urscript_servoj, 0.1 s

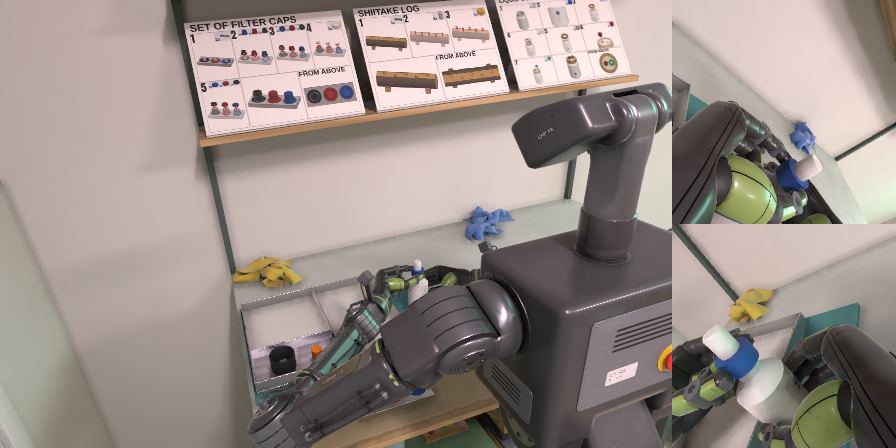R joints 25 27 -46 113 -147 35 -98, 454 60 80, 0 94 -35, 100 0 0, 43, tips 15 18 124, 21 75 125, 4 76 125, -12 75 122, -27 72 110. L joints 22 53 -46 118 2 -1 141, 454 71 141, 9 -100 2, -100 -9 1, 14, tips 15 -26 124, 16 -66 125, 6 -45 63, -10 -43 56, -22 -41 51. Torso joints 406. Base. Camera -378 480 699, 88 -23 -41, -29 -95 -9
servoj([0.4294, 0.4702, -0.8019, 1.9795, -2.5571, 0.6029, -1.7085]) # right
rq_move(141) # right
set_thumb([0.015, 0.018, 0.124]) # right
set_index([0.021, 0.075, 0.125]) # right
set_middle([0.004, 0.076, 0.125]) # right
set_ring([-0.012, 0.075, 0.122]) # right
set_little([-0.027, 0.072, 0.110]) # right
servoj([0.3784, 0.9296, -0.7966, 2.0561, 0.0342, -0.0167, 2.4550]) # left
rq_move(218) # left
set_thumb([0.015, -0.026, 0.124]) # left
set_index([0.016, -0.066, 0.125]) # left
set_middle([0.006, -0.045, 0.063]) # left
set_ring([-0.010, -0.043, 0.056]) # left
set_little([-0.022, -0.041, 0.051]) # left
set_torso([0.406])
set_base([0.000, 0.000, 0.0000])

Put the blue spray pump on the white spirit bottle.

servoj([0.4292, 0.4702, -0.8018, 1.9793, -2.5561, 0.6022, -1.7084]) # right
rq_move(181) # right
set_thumb([0.014, 0.040, 0.119]) # right
set_index([0.021, 0.063, 0.123]) # right
set_middle([0.004, 0.070, 0.124]) # right
set_ring([-0.012, 0.071, 0.121]) # right
servoj([0.3831, 0.9319, -0.7999, 2.0538, 0.0368, -0.0162, 2.4566]) # left
rq_move(255) # left
set_thumb([0.015, -0.029, 0.124]) # left
set_index([0.016, -0.063, 0.125]) # left
set_little([-0.021, -0.041, 0.052]) # left
set_base([0.000, 0.000, -0.0001])
